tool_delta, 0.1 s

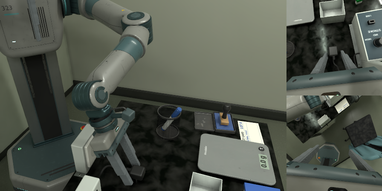R -347 215 606, 0 100 0, -87 0 -49, 128. L -30 552 465, 37 92 -11, -28 0 -96, 56. Camera 584, 0 53 85, 100 -1 0

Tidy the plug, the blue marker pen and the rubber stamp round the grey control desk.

R500500500500500500500 L512499504499510502500
